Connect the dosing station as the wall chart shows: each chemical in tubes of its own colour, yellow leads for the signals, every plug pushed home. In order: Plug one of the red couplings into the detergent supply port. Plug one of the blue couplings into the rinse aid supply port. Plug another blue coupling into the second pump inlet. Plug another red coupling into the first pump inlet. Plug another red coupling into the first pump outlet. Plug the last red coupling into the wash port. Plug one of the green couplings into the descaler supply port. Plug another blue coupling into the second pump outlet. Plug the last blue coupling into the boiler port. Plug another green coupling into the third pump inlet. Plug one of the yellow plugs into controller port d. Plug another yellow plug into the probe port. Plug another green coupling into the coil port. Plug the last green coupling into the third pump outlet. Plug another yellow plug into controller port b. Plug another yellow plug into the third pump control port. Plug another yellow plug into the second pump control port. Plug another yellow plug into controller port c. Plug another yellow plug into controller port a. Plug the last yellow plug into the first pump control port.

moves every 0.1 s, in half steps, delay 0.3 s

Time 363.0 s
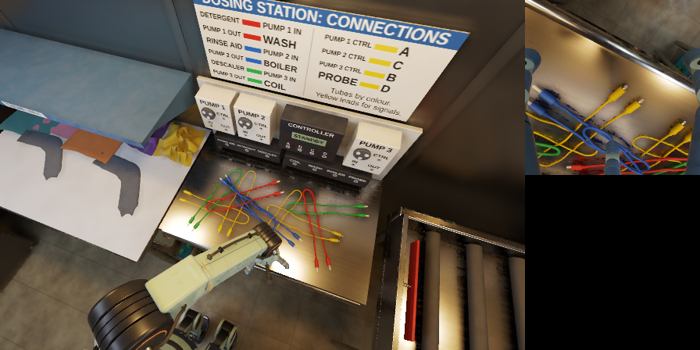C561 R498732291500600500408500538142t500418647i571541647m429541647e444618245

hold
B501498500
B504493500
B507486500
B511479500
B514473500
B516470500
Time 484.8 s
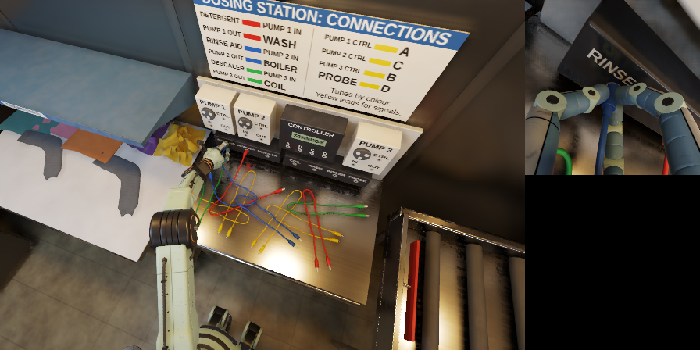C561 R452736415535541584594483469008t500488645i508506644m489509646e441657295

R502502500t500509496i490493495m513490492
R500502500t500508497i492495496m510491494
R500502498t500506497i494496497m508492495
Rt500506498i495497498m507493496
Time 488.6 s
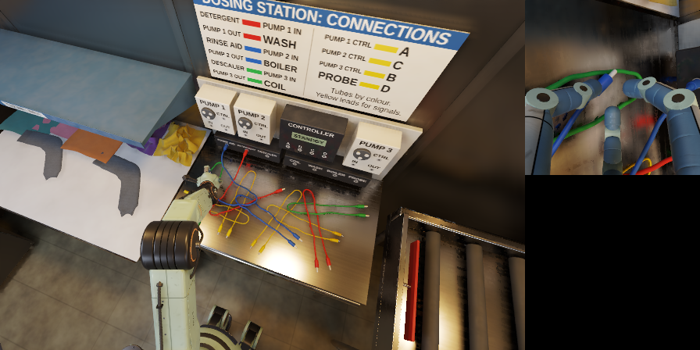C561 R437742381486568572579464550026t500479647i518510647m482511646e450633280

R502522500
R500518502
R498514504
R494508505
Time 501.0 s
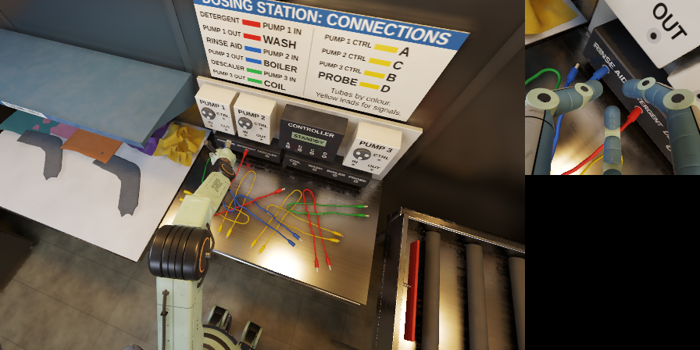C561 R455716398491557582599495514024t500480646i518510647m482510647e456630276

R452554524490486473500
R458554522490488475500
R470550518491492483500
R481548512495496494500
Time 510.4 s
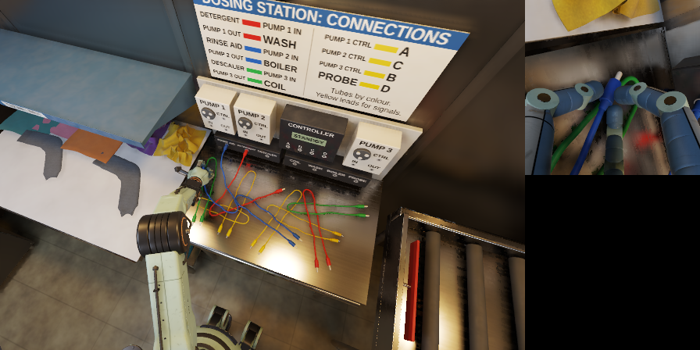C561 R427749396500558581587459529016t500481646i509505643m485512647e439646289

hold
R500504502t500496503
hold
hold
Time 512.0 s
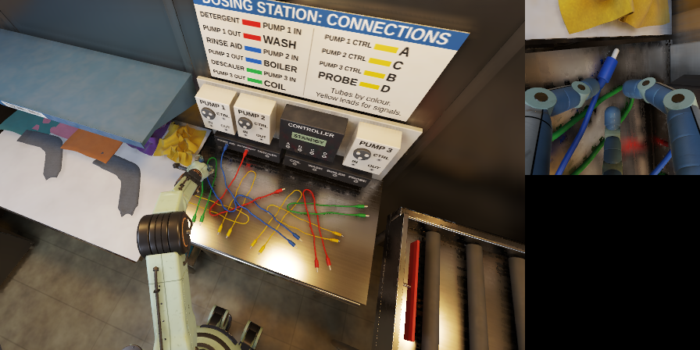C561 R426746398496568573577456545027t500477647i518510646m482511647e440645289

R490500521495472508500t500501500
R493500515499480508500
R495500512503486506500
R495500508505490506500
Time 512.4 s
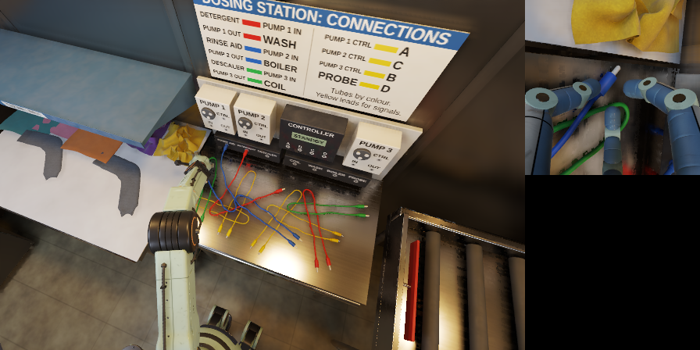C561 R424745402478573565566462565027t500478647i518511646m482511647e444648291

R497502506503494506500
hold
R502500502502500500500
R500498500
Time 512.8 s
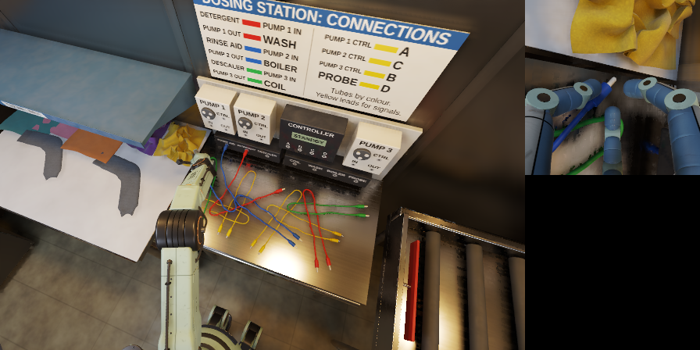C561 R422745404468570563561464571026t500479647i518511646m482511647e447651293

hold
R500502500
R500508496498502500500
R499512494498504502500
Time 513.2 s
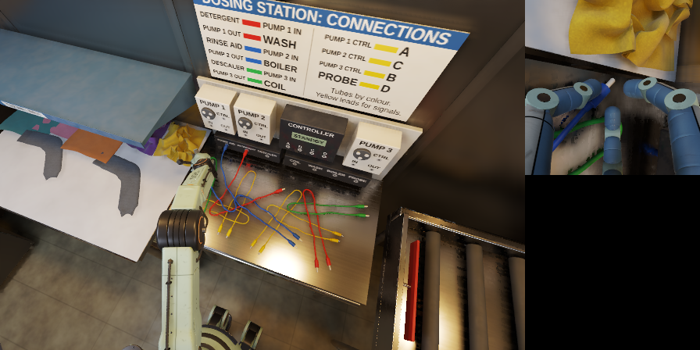C561 R422745405467569564561464571026t500479647i518511646m482511647e447652293

R498512496
R500512498
R500508500
R500506500
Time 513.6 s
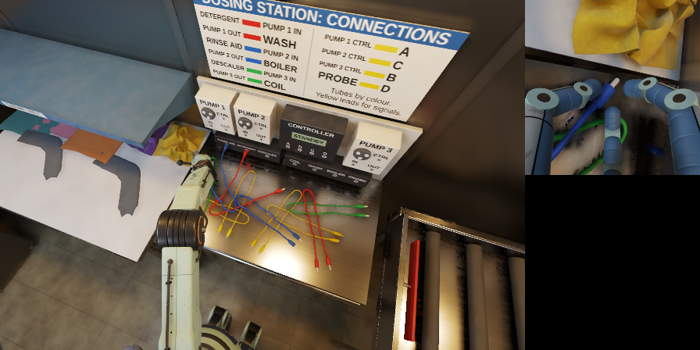C561 R422747404468570564562465570026t500479647i518511646m482511647e447652293

hold
hold
hold
Rt500506500i496497500m504497500
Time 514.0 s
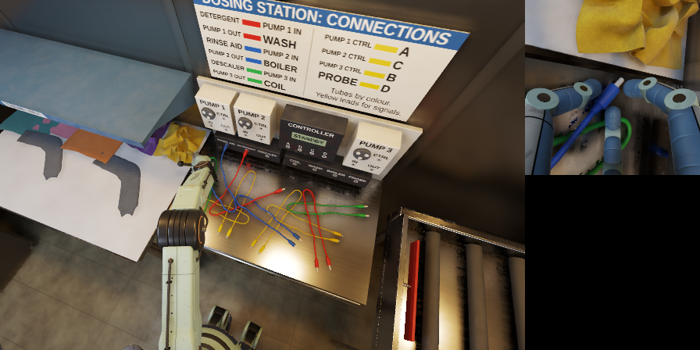C561 R422748404468570564562465570026t500479647i518511646m482511647e447653294

hold
R500504500t500506500m504497500
R498504500t500504500i496498500m504497500
R500504500t500503499i497498499m503497499
R500504500t500507496i492496496m507494496
Rt500508496i492496496m508493495
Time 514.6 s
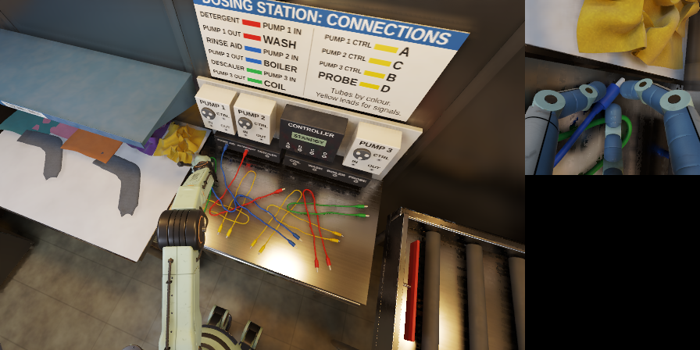C561 R422748404468570564562465570017t500484647i515508646m486509647e447653294

R498504502
Ri497498499
hold
R500502500
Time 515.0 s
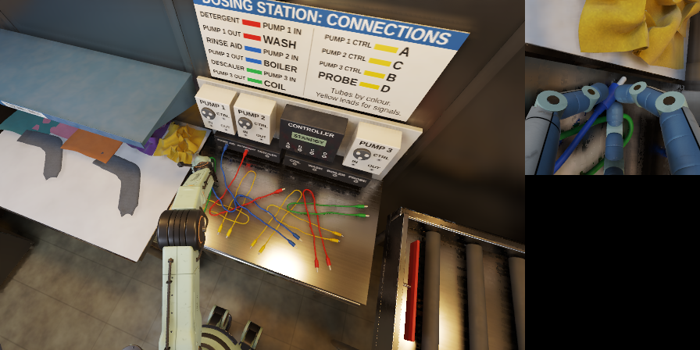C561 R422749404468570564562465570009t500487646i508505644m489510646e447653294

hold
hold
R500496500
R500492498
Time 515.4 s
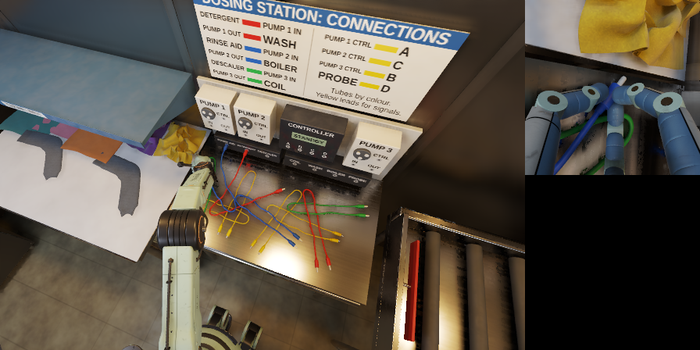C561 R422749404468570564562465570008t500487646i507504644m490510646e447653294

R502490498498502496500t500506498i499500500m505493497
R502490498495506494500t500505498i501501500m504494498
R502490496494510496500
R504490494496516496500t500504498i502501501m502495498
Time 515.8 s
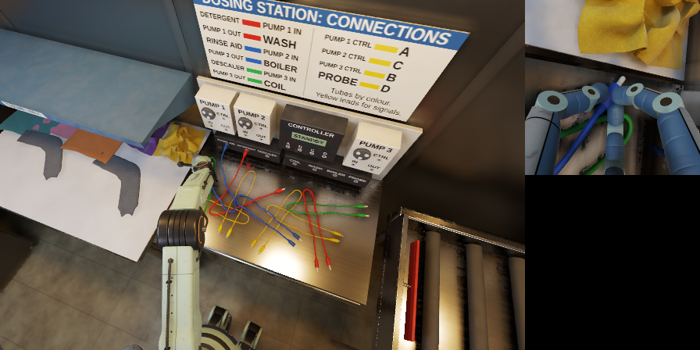C561 R422748403468570564562465570007t500487646i507504643m490510646e447653294

R509490489498522498500
R513492485500526500500
R516494481504530502500
R514502479504530502500
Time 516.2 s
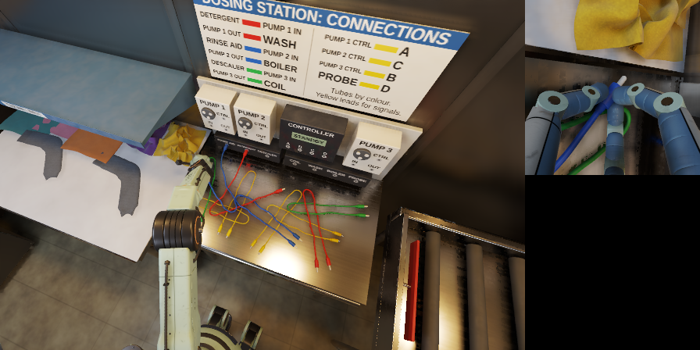C561 R423746403475573564566465566008t500487647i507505644m489510646e445650292

R514510481506528503500
R511516483506524503500
R507512489504514502500
hold
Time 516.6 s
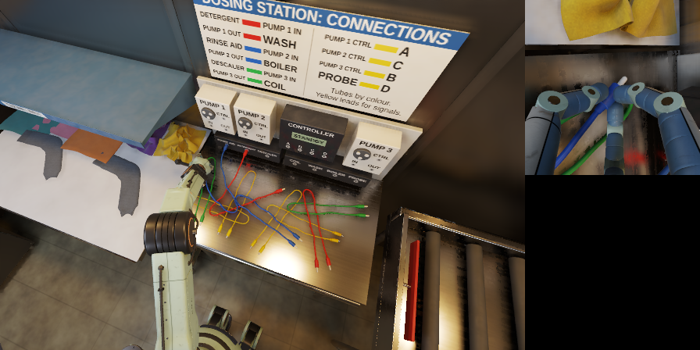C561 R426745399488571569579465550009t500487647i508505644m489510646e443645289

hold
hold
R496500500
R492498501
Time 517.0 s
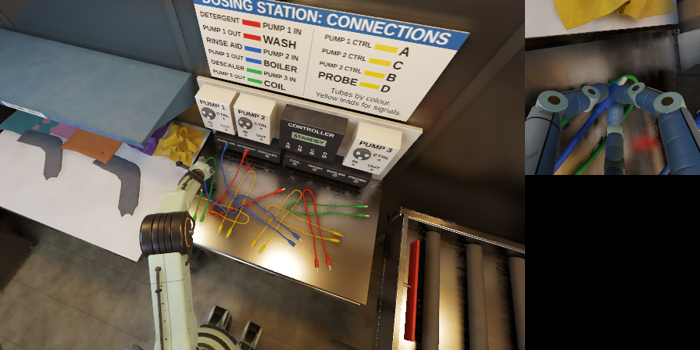C561 R428747397495569572585465540009t500487647i508505644m489510646e442645289

R492498501
R494500499504500500500
R498506500506500501500
R500510498508500501500
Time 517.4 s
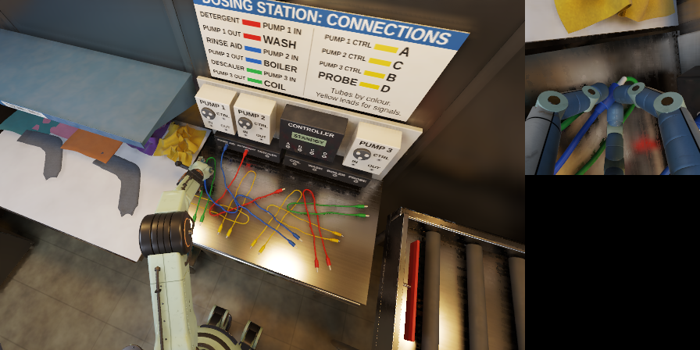C561 R427747397495569572585465540009t500487647i508505644m489510646e441645289

R500510498512500501500
R498510498512500501500
R498514498510500503500
R498516500510500503500
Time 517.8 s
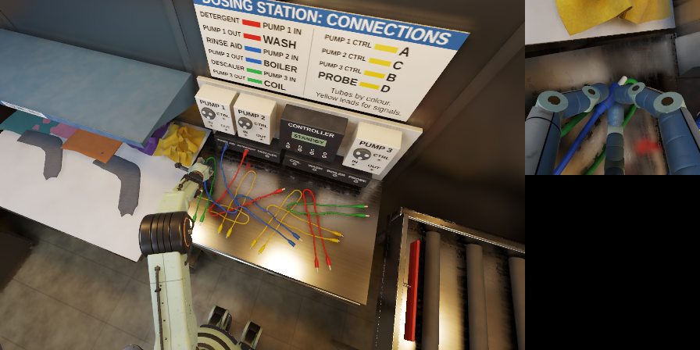C561 R426748397495565576585463538009t500487646i508505644m489510646e441645289

R498514498508500501500
R498514498504500500500t500502500m501492499
hold
R500512498
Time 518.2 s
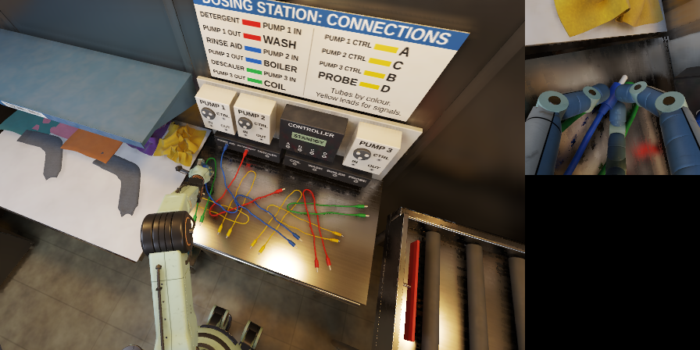C561 R426749397494558581586461534010t500488646i510506645m491513646e441647290

hold
Rt500502499
Ri499499500m500492499
R500506500t500501499m499492499
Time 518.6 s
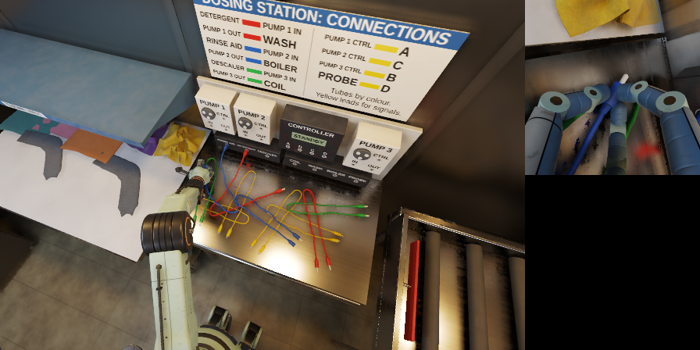C561 R426749397494557582586460533011t500489646i511506645m491513646e441647290

R500500500
R500496500498508500500
R498492500500520500500t500503499i498499499m500492498
R496492502500526500500t500504499i497499499m502493498
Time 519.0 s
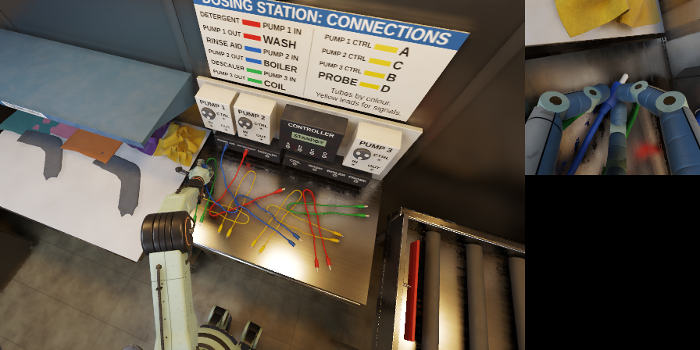C561 R426749397494557582585460534011t500488646i511506645m491513646e441647290

R494494501498528500500t500505498m504493497
R496498502498526500500
R496500500500524498500t500504498i501500500m503495498
R498500500500518498500t500503499i502501501m502495499
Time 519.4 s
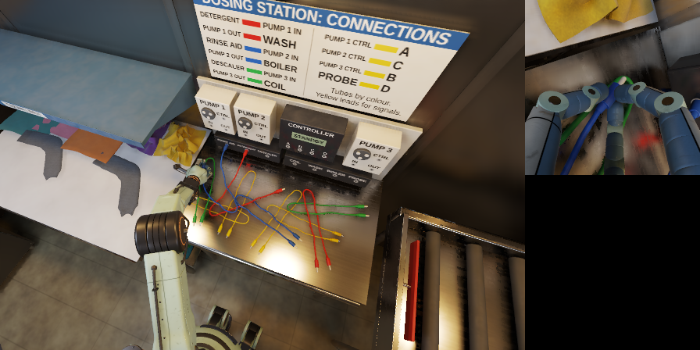C561 R426747398506557582590461521010t500487647i509505645m489510647e438647290

Rm501495499
Rt500502499i502501501
hold
Ri502501501m501496499
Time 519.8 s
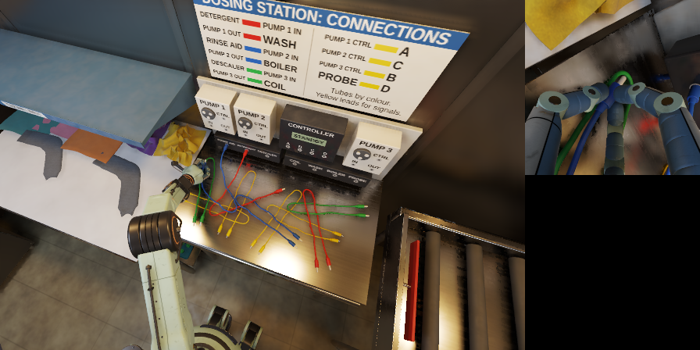C561 R426747397518558580591460508010t500487647i509505645m488510647e433648290

R498500500
R496498500
R496498500
R496500500
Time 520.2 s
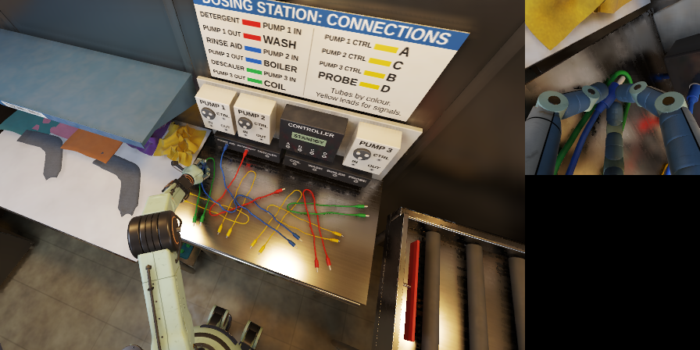C561 R426747397518558580591460508012t500486647i511506646m488510647e432648290

R498502500t500502499
R500502500
hold
Rm503497498
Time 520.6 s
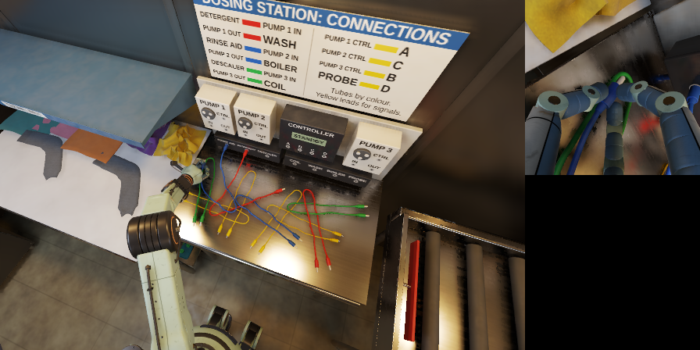C561 R425747397518558580591460508012t500486647i511507646m488510647e432648290

Rt500503499i499499499
R500502500t500502500m502498499
R500504500t500501500i500500501m500499500
R500504502t500498500i502502501m497501501
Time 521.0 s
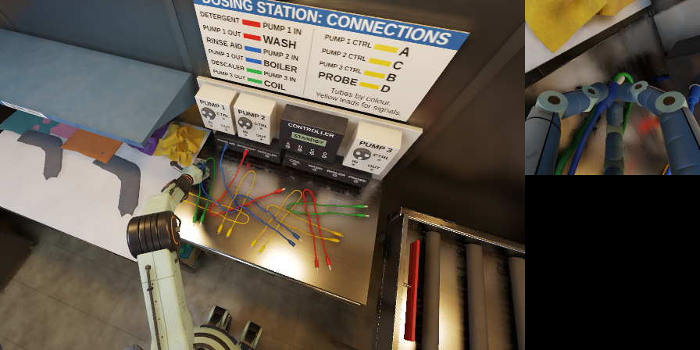C561 R425747397518558580591460508012t500486647i511507646m488510647e432649290

R500506502t500497499i503502500m496501500
R502506502m497501500
R502506504t500498500
hold
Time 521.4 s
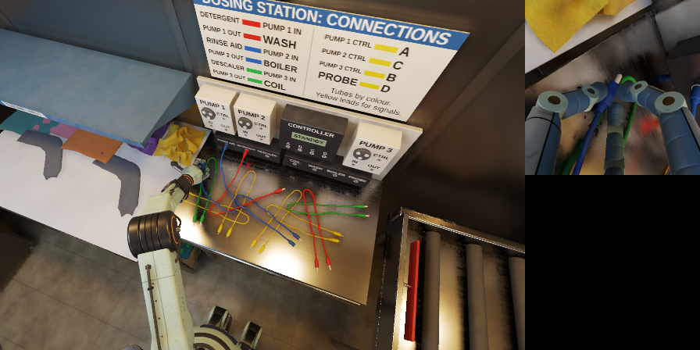C561 R425748398518558580591460508014t500485647i512507646m487511648e432649290

Rm497500500
Ri501500501m497499501
Rm496499501
Rt500499500
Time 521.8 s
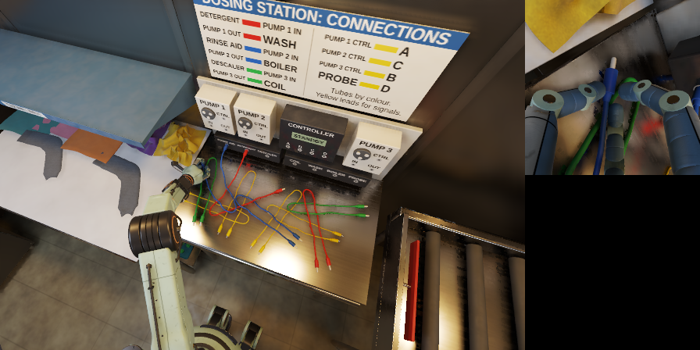C561 R425749398518558580591460507017t500483647i513508646m487512647e432650291

Rt500502499i499499499m499496499
R500504500t500505498i494497497m504494497
Rt500507497i492495496m507493496
hold
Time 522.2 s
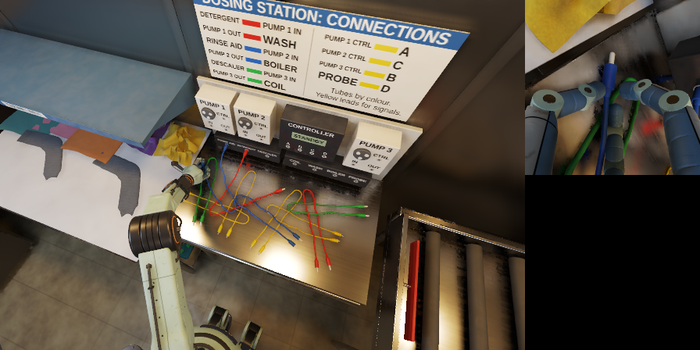C561 R425749398518558580591460508018t500483647i514508647m487511646e432650291

R498502502t500503499i498499499m502497499
Rt500501500i501501501m500498500
R500500500t500500501i503502502m498499501
Rm499499501
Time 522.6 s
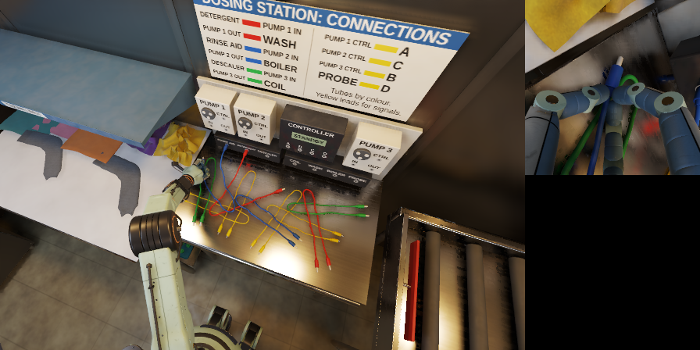C561 R425749398518558580591460508005t500488645i507504643m491507644e432650291

Rt500501500i501501501
hold
Ri499499500m500498500
R500498502i500499500m499499500
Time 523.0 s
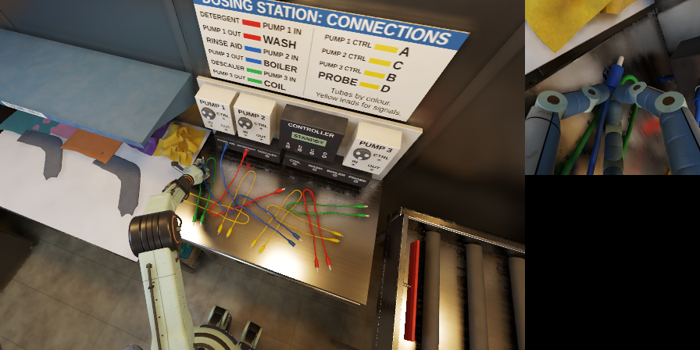C561 R425749398518558580591460508007t500488646i510506645m491507644e432650291

R500490502t500497500i503502501m496501501
R500486502500498500500t500493501i508505502m492503502
R500488502496494500500t500491501i509505502m492504502
R502490502492490499500m494503501
R502488504490486499500i503502500
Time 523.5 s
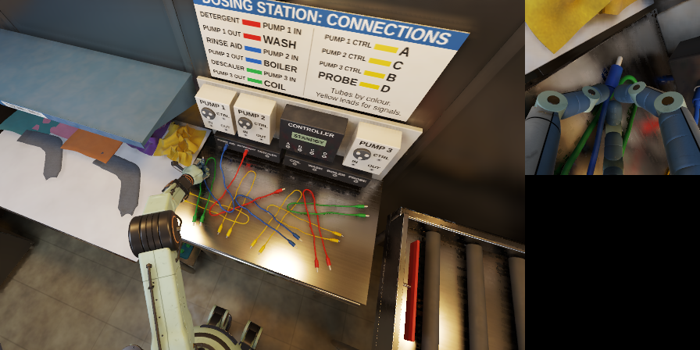C561 R425748398518558580591460508008t500487646i510505645m490507645e432650291

R500488504488484499500
R499492506488482499500
R499494506492480499500
R501494506494480501500
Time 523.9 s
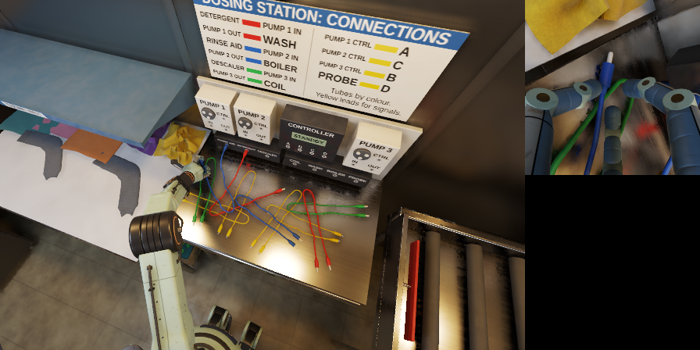C561 R425746399513561578590460516026t500479647i518510647m482510647e434647290

R501494508494478501500
R499496510494476501500
R501496510496478502500
R501498510496480500500
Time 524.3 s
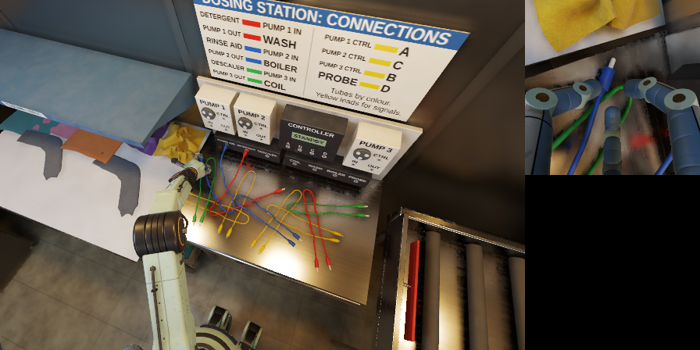C561 R425745400503567575587461531027t500478647i518511646m482511647e438646289

R501500510498482500500
R499500510498482502500
R497500512500484502500
R499502510502486502500
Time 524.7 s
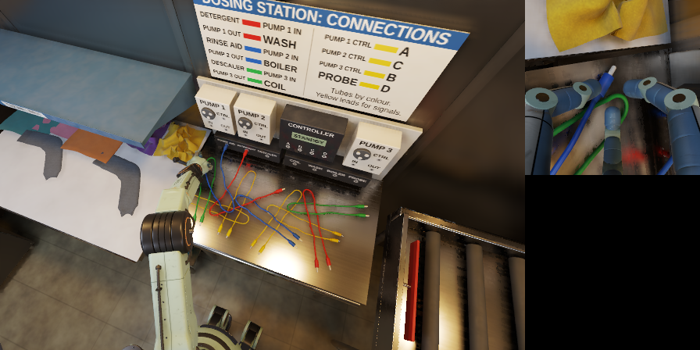C561 R424744402490569572580463547027t500478647i518511646m482511647e441646290

R499500508502490502500
R500500504
R500500500500498500500
hold
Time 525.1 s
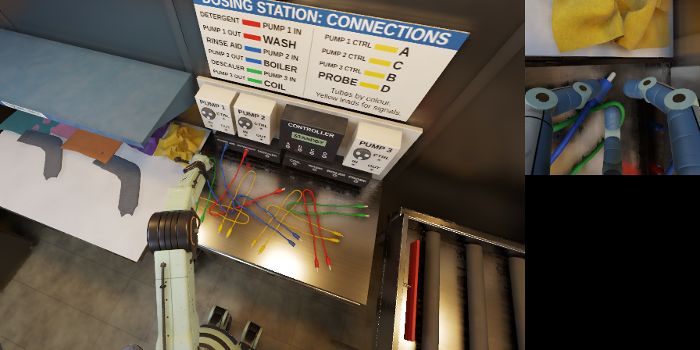C561 R424744404481570569574464556027t500478647i518511646m482511647e444649291

hold
R493508509498492500500
R487518515496486500500
R491522511
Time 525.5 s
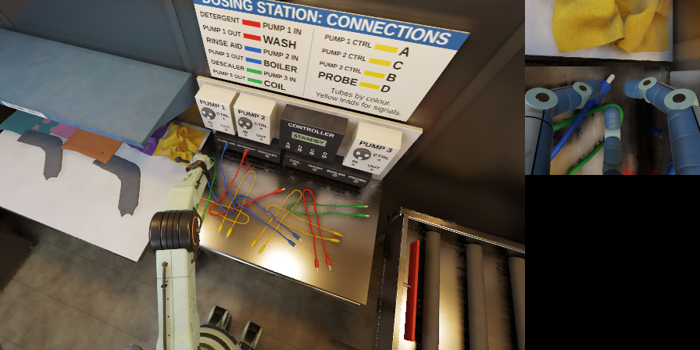C561 R424744404479569569573464558027t500478647i518511646m482511647e444649292

R498516504
R500512500
R500510500
R500508500
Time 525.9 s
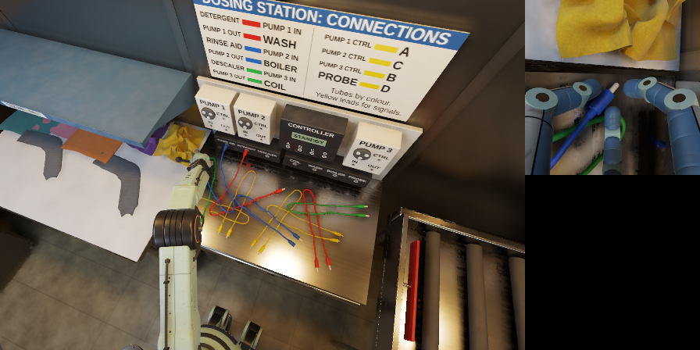C561 R422747406475571566569465563027t500478647i518511646m482511647e444653294

R502508498m498499501
R504506496m497499501
R504506496m496498501
Rt500498501
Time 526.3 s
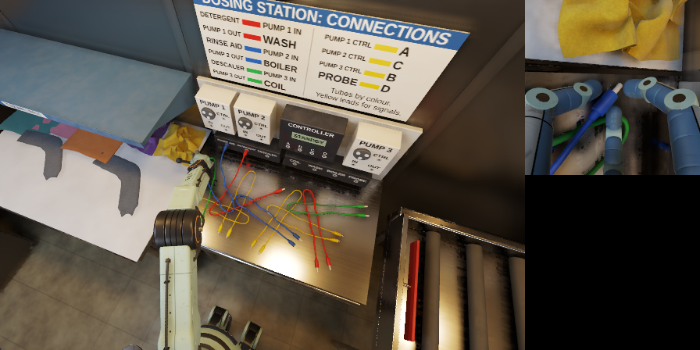C561 R422748406475570567569465563025t500479646i518511646m483512646e444654294

R502506498m495498501
Rt500497501m494498501
hold
Rt500503501i496498500m500496501
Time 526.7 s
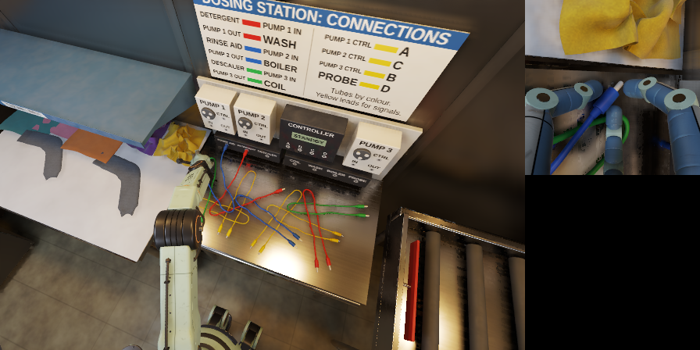C561 R422749406475570567569465563025t500480646i518511646m484511646e445653294

R502508498m502497501
R504510496t500504500i496497500m502497501
Rt500505500i496497500m503496500
Rt500502499i497498499m501497499
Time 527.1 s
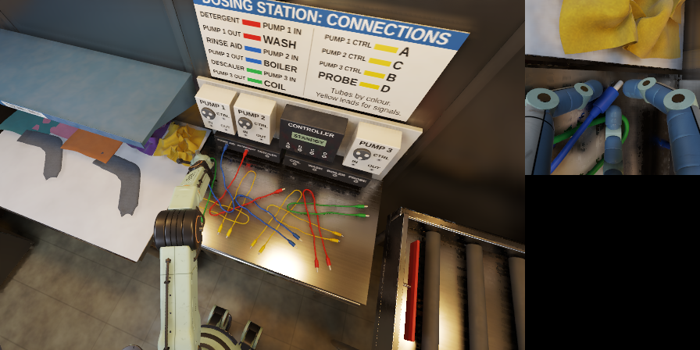C561 R423749406475570567569465563022t500481647i517510647m484511646e445653294

R498508500t500505498i493496497m505494497
Rt500507497i492495496m507492496
R498508500t500506498
Ri496498498
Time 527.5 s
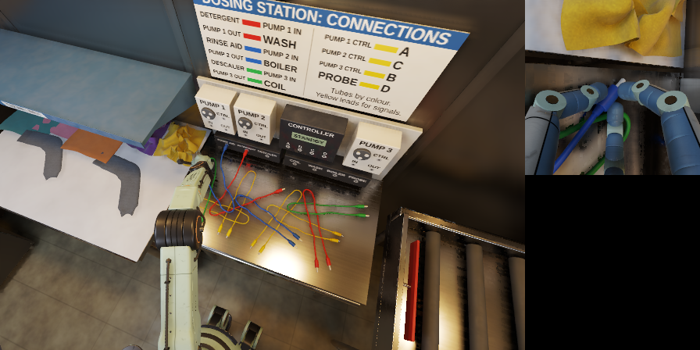C561 R423749405475570567569465563013t500486646i512507646m488510646e445653294

hold
Ri496498498
hold
hold
R500500500
